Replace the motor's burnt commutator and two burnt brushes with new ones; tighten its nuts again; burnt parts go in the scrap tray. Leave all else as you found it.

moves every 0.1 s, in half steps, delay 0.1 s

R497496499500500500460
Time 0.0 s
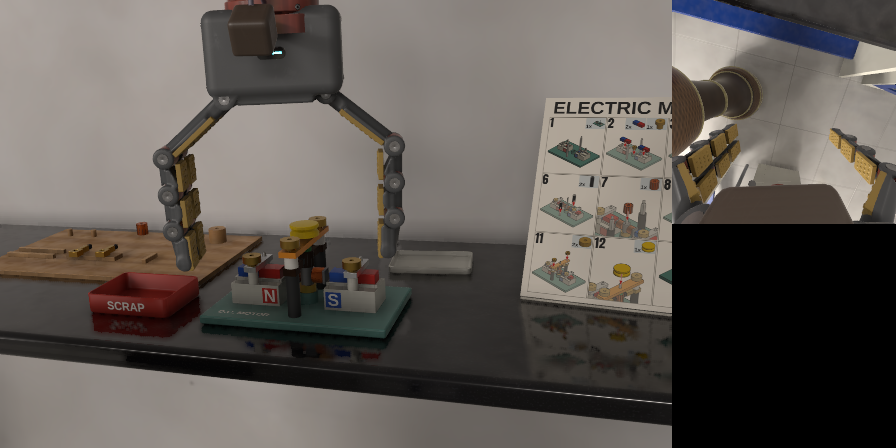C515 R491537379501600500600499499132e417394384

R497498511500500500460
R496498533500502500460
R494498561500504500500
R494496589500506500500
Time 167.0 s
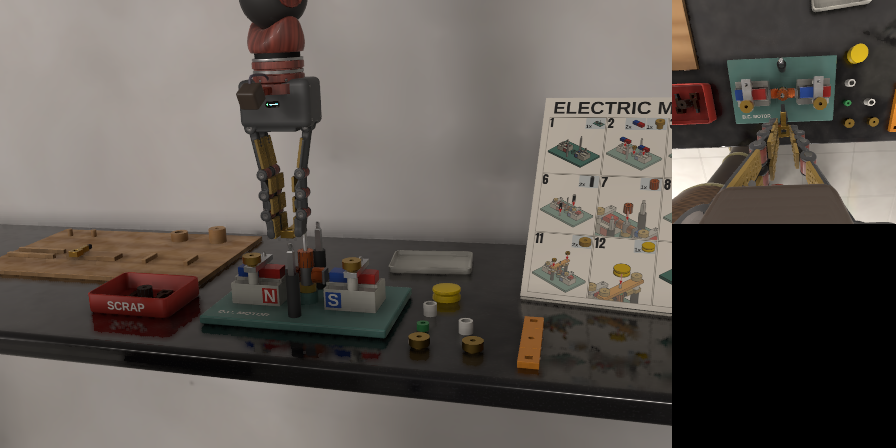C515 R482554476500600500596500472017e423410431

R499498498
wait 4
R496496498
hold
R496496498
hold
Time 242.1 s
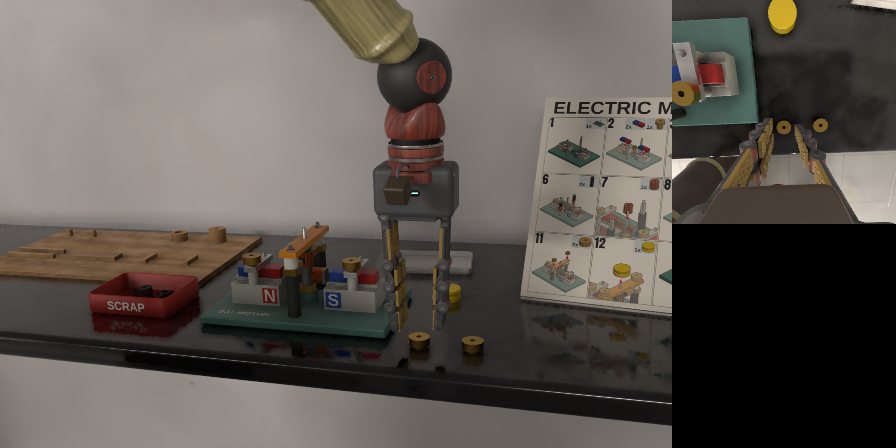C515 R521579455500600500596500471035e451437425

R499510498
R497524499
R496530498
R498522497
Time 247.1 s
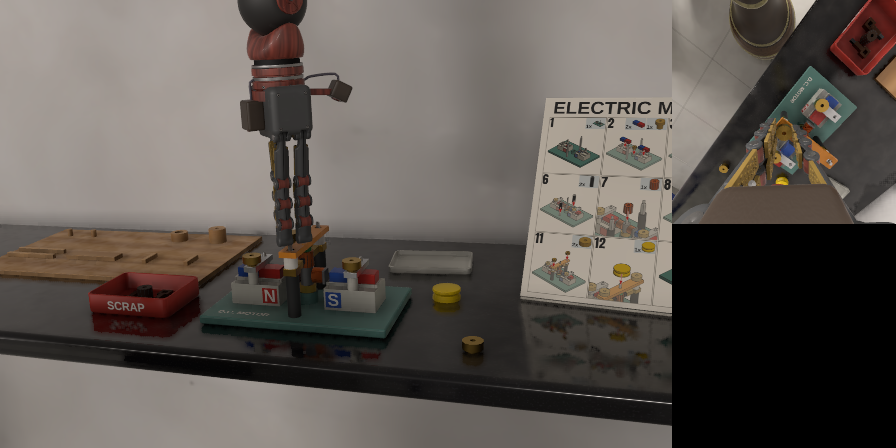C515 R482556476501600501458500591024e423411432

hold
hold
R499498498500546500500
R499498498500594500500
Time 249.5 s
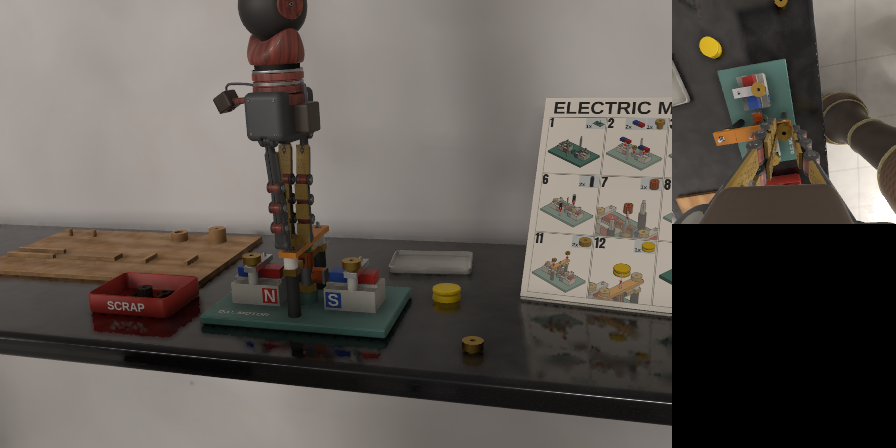C515 R482558476501600500450500413024e424412432

R496498498502614499500
R497498499500614500500
R497498499500614500500
R497498499500614500500
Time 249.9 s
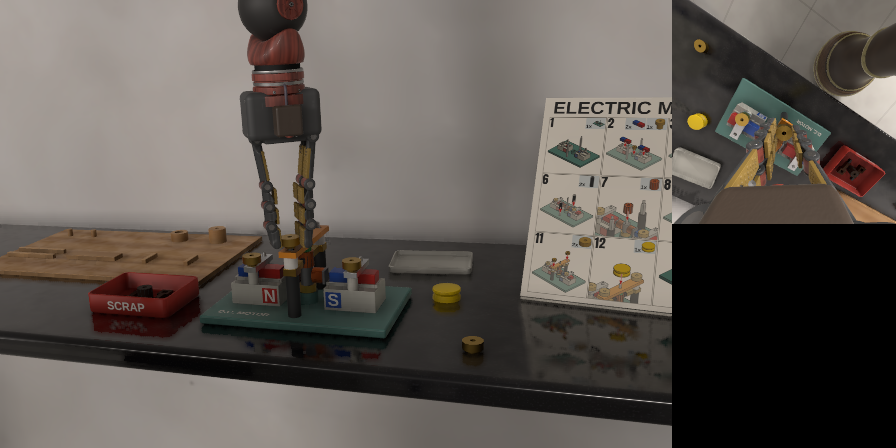C515 R482558476501600500402501479024e424412432

R497498499502614499500
R497498499502606499500
R497498499500568500500
R499498498500526500500
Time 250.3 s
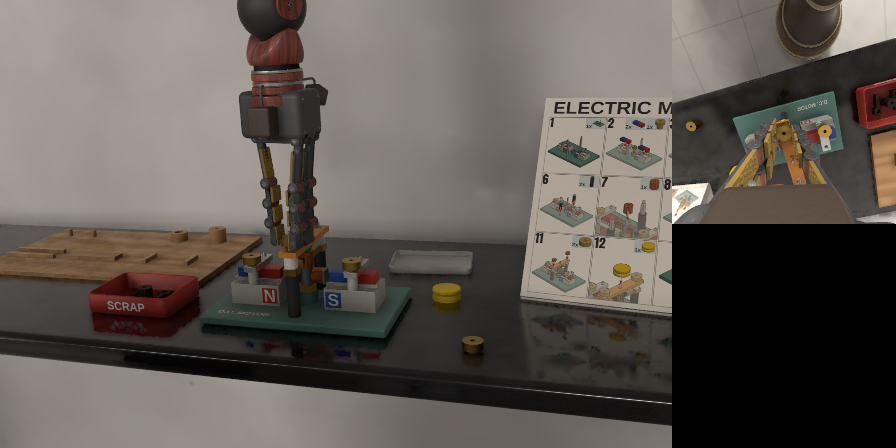C515 R482558476501600501418501557024e423412432

hold
hold
R497498499500492500514
R497498499500478500509
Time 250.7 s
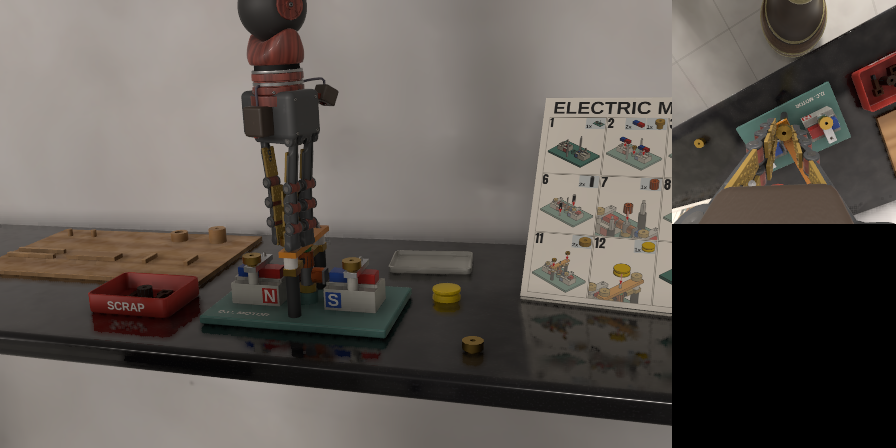C515 R482558476501600500425501566024e424412432

R499498498500442500500
R499498498500408500500
R499496498500392500500
R499494498500388500500
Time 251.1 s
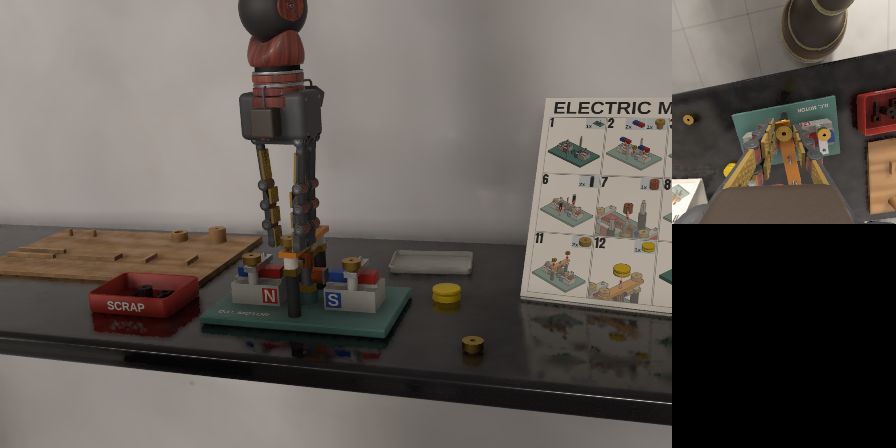C515 R482558476501600500406501533033e424413432

R498494497500386500500
R498494497500386500500
R496496498500388500500
R497496499500388500500
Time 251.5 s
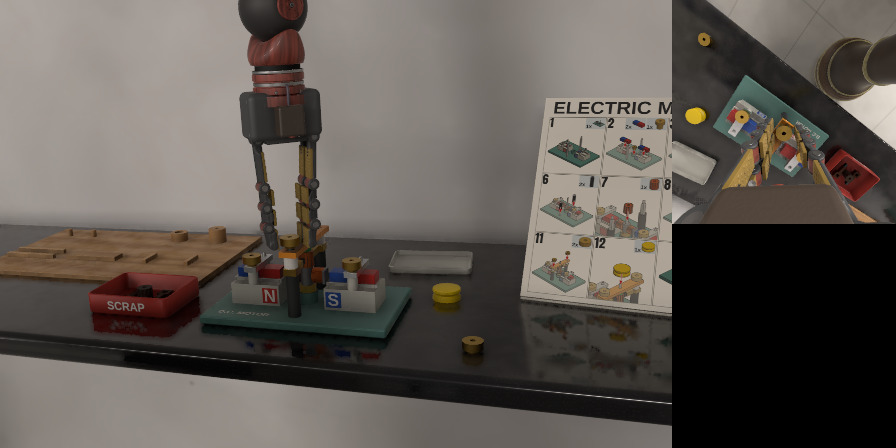C515 R482558476501600500412501453033e424412432

R499496498500386500500
R499496498500386500500
R498496497500388500500
R498496497500388500500
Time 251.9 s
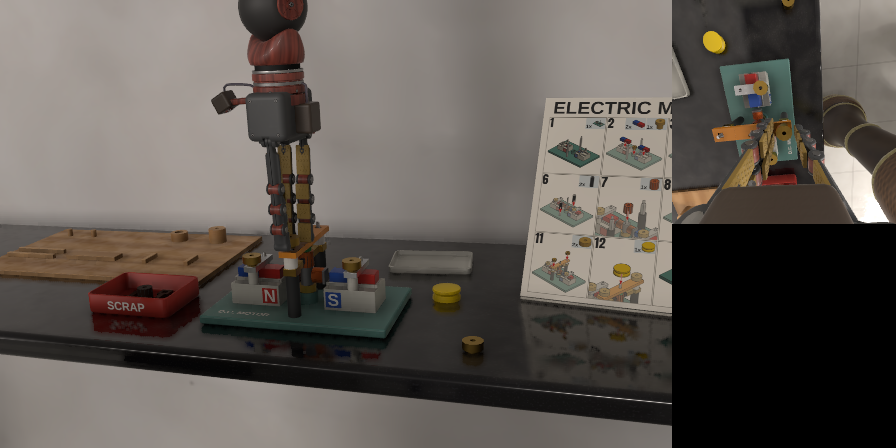C515 R482558476501600500475501403033e424412432

R499496498500386500500
R497496499500386500500
R497496499500386500500
R498496497500386500500
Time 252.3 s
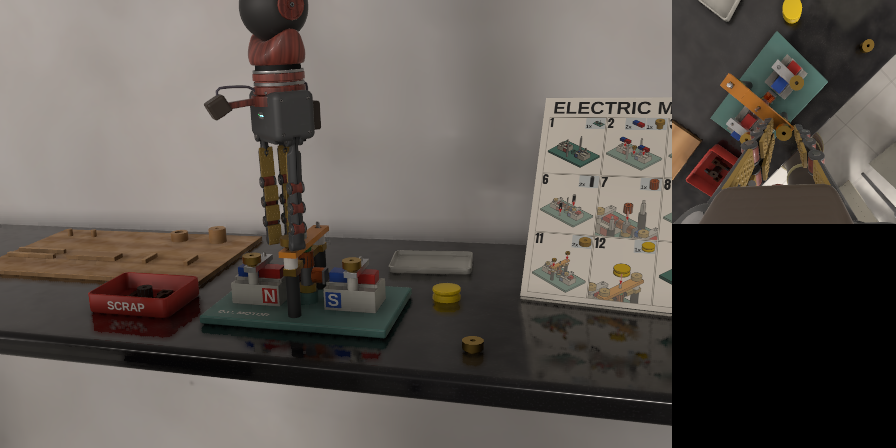C515 R482558476501600500555500416033e424412432

R498496497500388500500
R499496498499388498500
R499496498499386498500
R497496499500386500500
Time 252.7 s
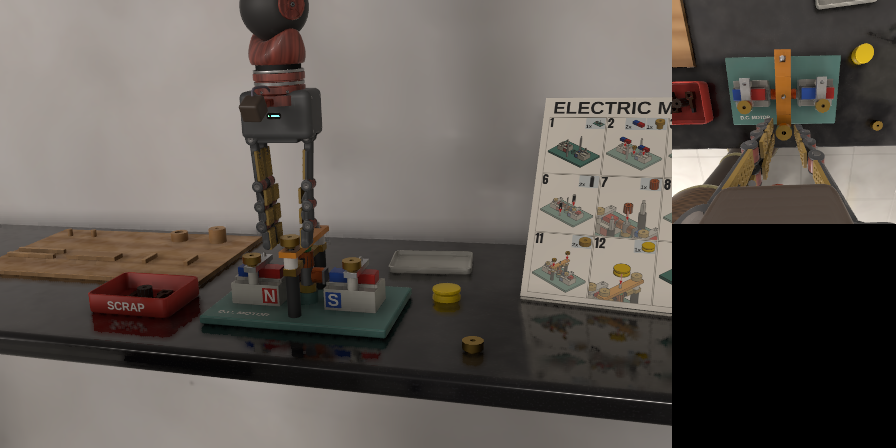C515 R482558476501600500599499484033e424412432

R496496498500388500500
R498494497500388500500
R498494497500386500500
R499496498500386500500
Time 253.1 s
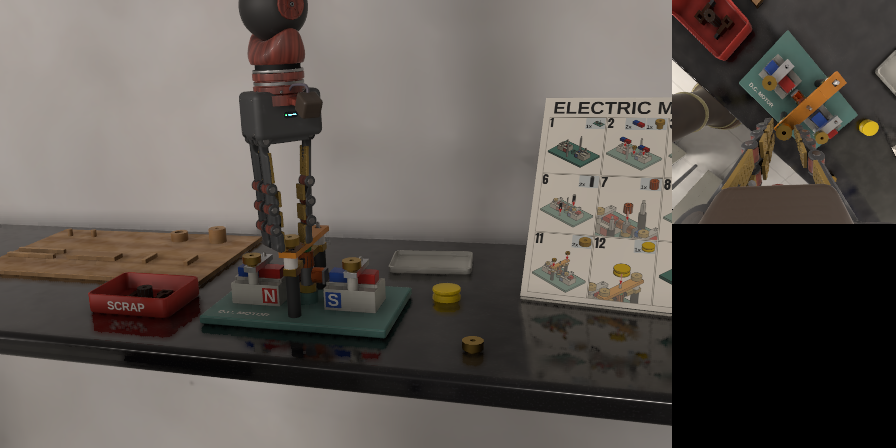C515 R482557476501600500578499562033e424412432

R497496499500388500500
R497496499502388499500
R497496499502386499500
R498496497500394500500
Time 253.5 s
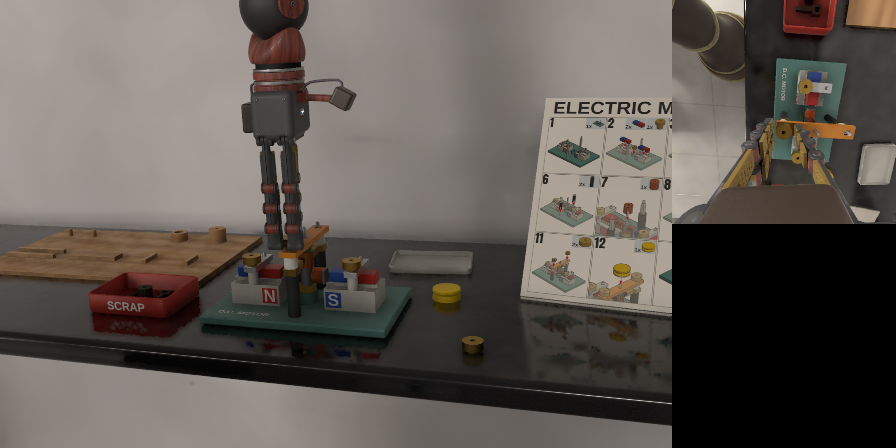C515 R482557476501600500507499600033e424412432

R498496497500432500500
hold
hold
hold
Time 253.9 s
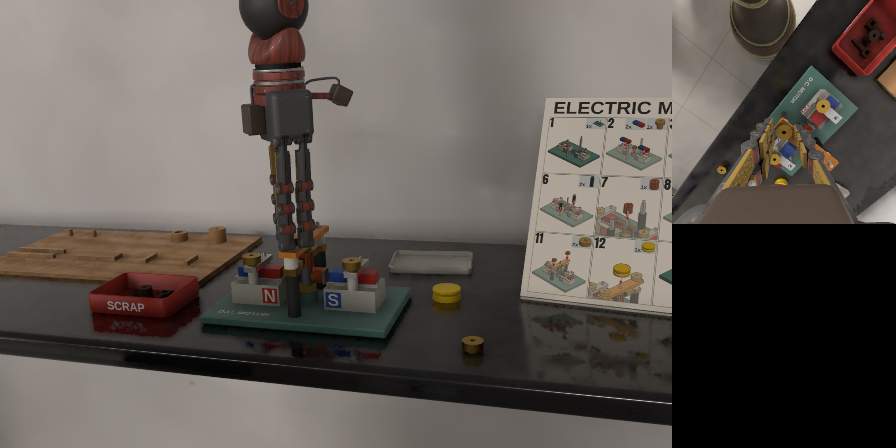C515 R482557476501600501457500590033e424412432

R499496498500502500487
R499496498500504500500
R496496498500510500500
R496496498500520500500
R496496498500554500500
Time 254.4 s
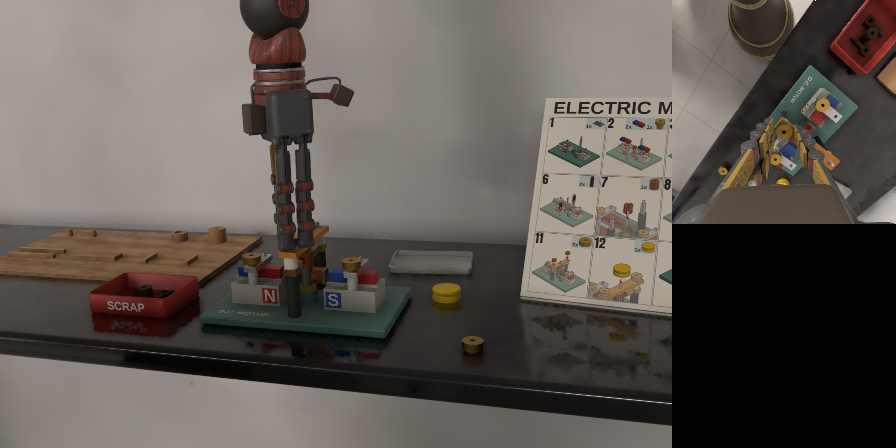C515 R482557476500600501461500592033e424412432

R499496498500588500500
R499498498500606500500
R499498498500610500500
R499498498500612500500
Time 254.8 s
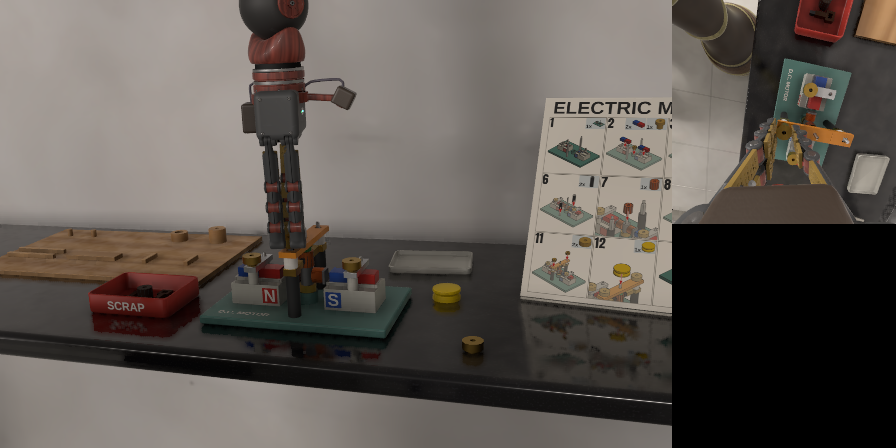C515 R482557476500600500515500599024e424412432

R499498498500614500500
R499498498500614500500
R499498498500614500500
R499498498500614500500
